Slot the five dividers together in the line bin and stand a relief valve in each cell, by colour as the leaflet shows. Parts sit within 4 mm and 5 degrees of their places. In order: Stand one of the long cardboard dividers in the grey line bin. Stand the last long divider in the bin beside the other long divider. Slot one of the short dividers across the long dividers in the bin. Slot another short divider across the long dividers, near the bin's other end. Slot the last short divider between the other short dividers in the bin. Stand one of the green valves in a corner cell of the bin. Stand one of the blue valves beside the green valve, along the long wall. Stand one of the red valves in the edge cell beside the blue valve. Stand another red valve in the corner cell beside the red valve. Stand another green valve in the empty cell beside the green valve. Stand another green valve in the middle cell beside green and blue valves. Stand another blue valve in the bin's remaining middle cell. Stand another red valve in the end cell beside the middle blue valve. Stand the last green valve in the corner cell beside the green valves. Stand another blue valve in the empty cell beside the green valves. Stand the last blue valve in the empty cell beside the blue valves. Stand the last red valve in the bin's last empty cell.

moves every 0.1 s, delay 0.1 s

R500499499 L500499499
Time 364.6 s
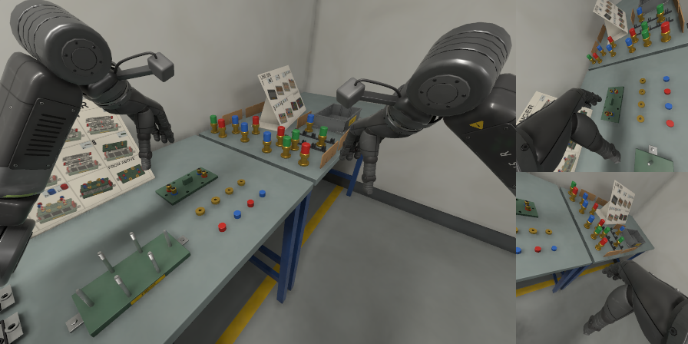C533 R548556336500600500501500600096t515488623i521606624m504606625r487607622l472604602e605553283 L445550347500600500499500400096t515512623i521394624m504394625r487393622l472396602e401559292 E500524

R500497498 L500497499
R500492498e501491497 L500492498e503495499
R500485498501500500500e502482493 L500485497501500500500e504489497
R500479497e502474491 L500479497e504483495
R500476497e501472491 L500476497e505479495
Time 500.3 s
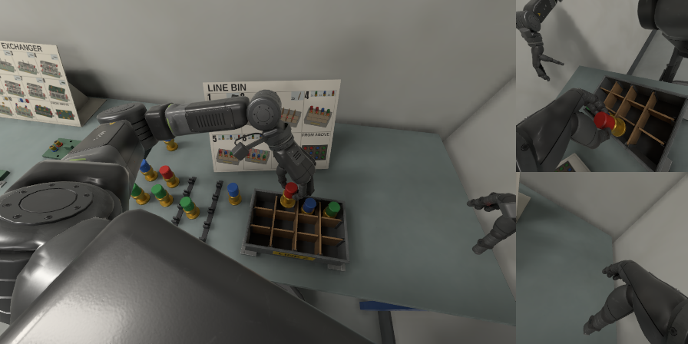C555 R621611289500600500547500588096t515488623i521606624m504606625r487607622l472604602e628556190 L519619316501600499423501563024t514472624i524433625m506433625r490457556l478458551e425581333 E528556

L498536500
L499528500
L499518499
L499511499
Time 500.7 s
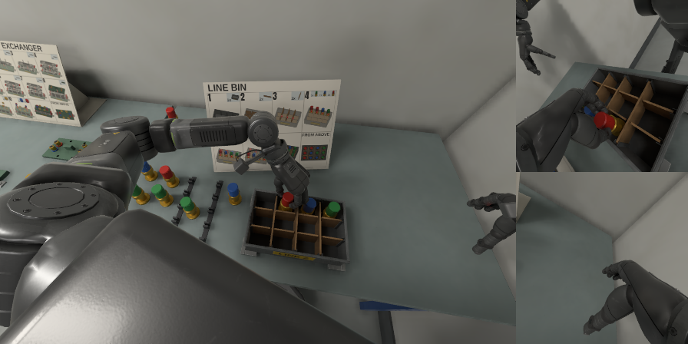C555 R621611289500600500547500588096t515488623i521606624m504606625r487607622l472604602e628556190 L519633316501600498423502563024t514472624i524433625m506433625r490457556l478458551e425586330 E528556

L499504500
hold
hold
hold
hold
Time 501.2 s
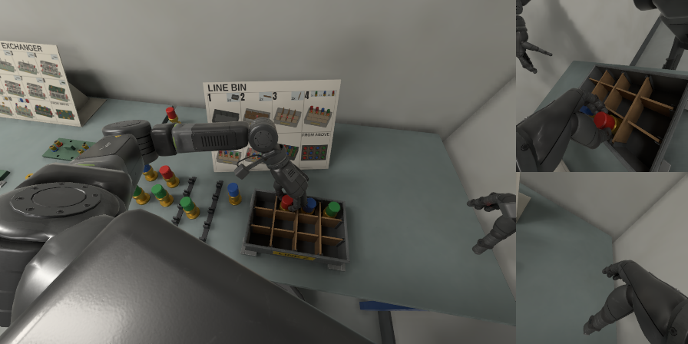C555 R621611289500600500547500588096t515488623i521606624m504606625r487607622l472604602e628556190 L519635316501600498423502563024t515472624i524433625m506433625r490457556l478458551e425587330 E528556

L499500500t502488497i499507498m500506498
Lt501500500i500501500m500501500
Lt500501500i500499500m500499500
L499498500t500501500i500498500m500498500
L499493499t500501500i500498500m500498500
L499485499500499500500t500502500i500497500m500497500
L498470501500494500500t500506500i500496500m500495500r500500503l501502502
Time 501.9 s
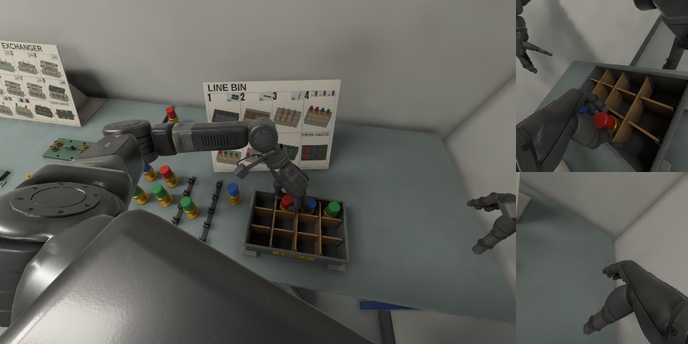C555 R621611289500600500547500588096t515488623i521606624m504606625r487607622l472604602e628556190 L519633316501600498423502563030t515475624i524431625m506431625r490457556l478458551e425586331 E528556

L497457503500489500500t500505500m500497500r500501504l501502503
L493450510501481500500t500503500i499498500r500502507l500502505
L488448519502475500500l500501504
L482450529503472499500r500500504e472469500
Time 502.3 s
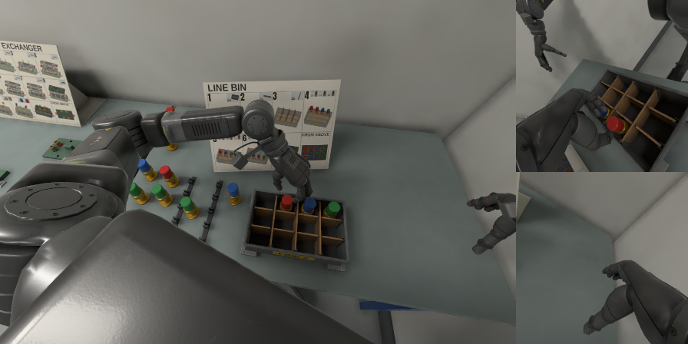C555 R621611289500600500547500588096t515488623i521606624m504606625r487607622l472604602e628556190 L517617319501600499412501548038t515480624i524427625m506427625r490459562l478461555e419578332 E528556

L478455535504472500500r500500502l501500502
L474461539505473500500r500500502
L473466541505473501500l500500502
L473469544505474502500m501500500r500500502
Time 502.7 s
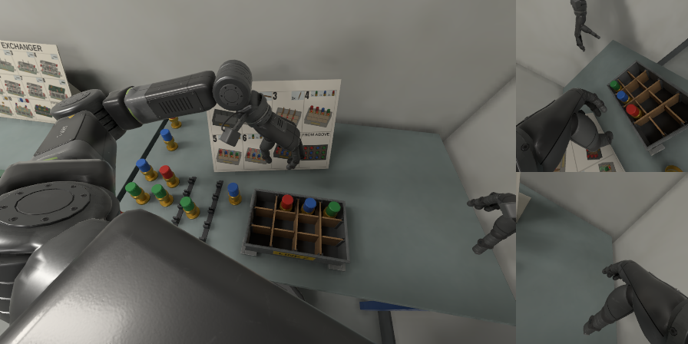C555 R621610289500600500547500588096t515488623i521606624m504606625r487607622l472604602e628556190 L509600333501600506401500512038t515480624i523427625m506427625r490459565l479461558e408567330 E528556

L473471546506475503500
L472473547507475504500
L472475547507476505500
L472476548507476506500
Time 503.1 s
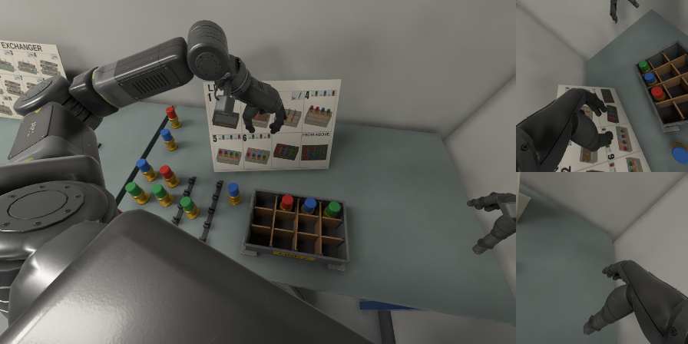C555 R621610289500600500547500588096t515488623i521606624m504606625r487607622l472604602e628556190 L498589352493599513403496477038t515480624i523427625m507427625r490459566l478461559e404561329 E528556

L473478548507477507500
L472479548507478508500
L472482549506478509500
L471484549506477509500
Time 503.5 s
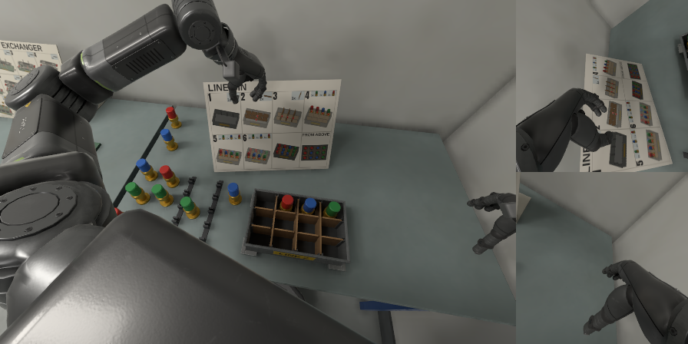C555 R621610289500600500547500588096t515488623i521606624m504606625r487607622l472604602e628556190 L486580371480596517415491448038t515480624i523427625m507427625r490459566l478461559e406557331 E528556

L469487549505477509500e513492509
L465492548503476508500e510492507
L461498547502474506500e509494506
L458507542501472503500e505499503
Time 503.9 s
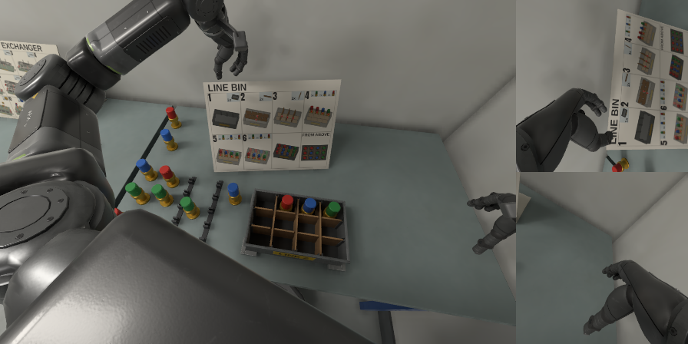C555 R621610289500600500547500588096t515488623i521606624m504606625r487607622l472604602e628556190 L473576390465593512438486423038t515480624i523427625m507427625r490459566l478461559e410554334 E528556

L455514538500471501500e501503500
L452521532500471498500e497504498
L450527527501471495500e491507494
L450532521502472493500e486507491
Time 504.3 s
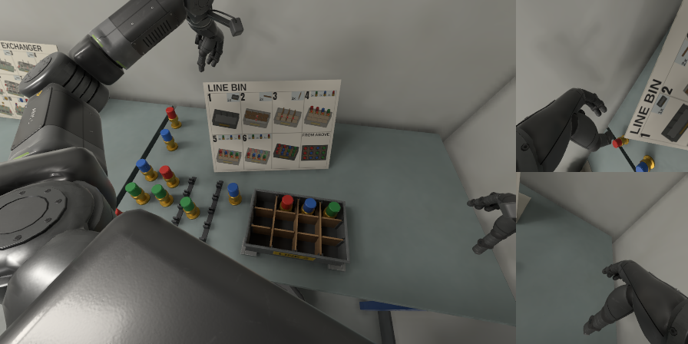C555 R621610289500600500547500588096t515488623i521606624m504606625r487607622l472604602e628556190 L455582404464593497473486405038t515480624i523427625m507427625r490459566l478461559e409556333 E528556

L452536517503473491500
L452539513504473490500
L452540510505473490500
L453540508507474490500
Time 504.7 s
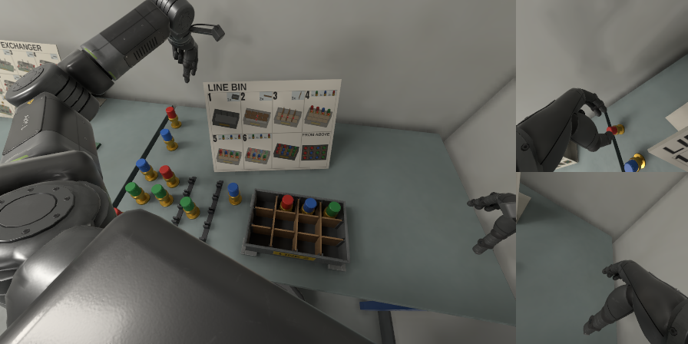C555 R621610289500600500547500588096t515488623i521606624m504606625r487607622l472604602e628556190 L437597411478597489509491401038t515480624i523427625m507427625r490459566l478461559e403559328 E528556

L454540506508475491500
L456540506508476492500
L457539506508476492500
L465534505507479494500
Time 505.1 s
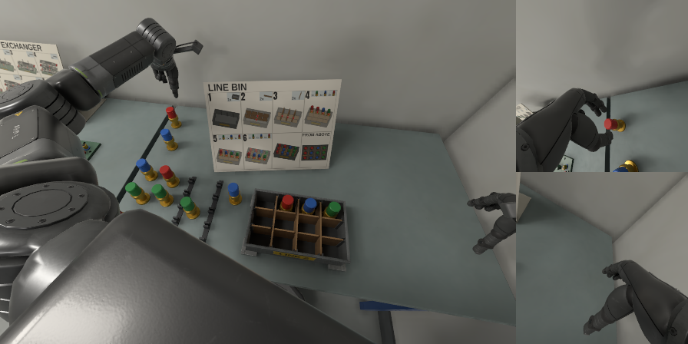C555 R621610289500600500547500588096t515488623i521606624m504606625r487607622l472604602e628556190 L420613414494600494541497409038t515480624i523427625m507427625r490459566l478461559e397563323 E528556

L473528504506483496500
L486520502504490498500
L495513500502496499500
L500506499
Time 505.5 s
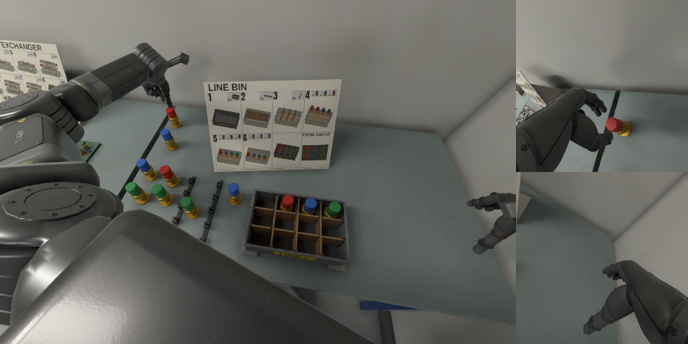C555 R621610289500600500547500588096t515488623i521606624m504606625r487607622l472604602e628556190 L411624416500600500558500419038t515480624i523427625m507427625r490459566l478461559e397565322 E528556

L501502499
hold
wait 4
L502498499
hold
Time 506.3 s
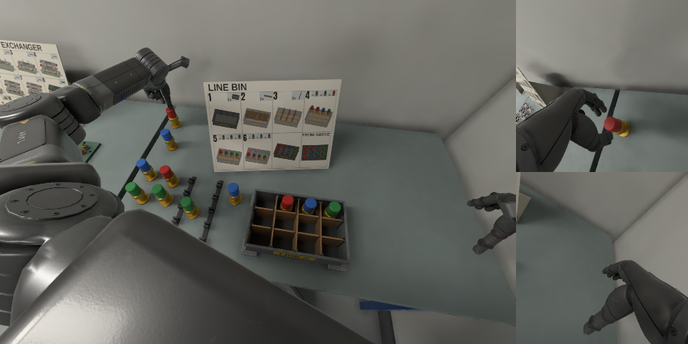C555 R621610289500600500547500588096t515488623i521606624m504606625r487607622l472604602e628556190 L411625416500600500558500419038t515480624i523427625m507427625r490459566l478461559e397566322 E528556

hold
hold
L499506500
L498513501
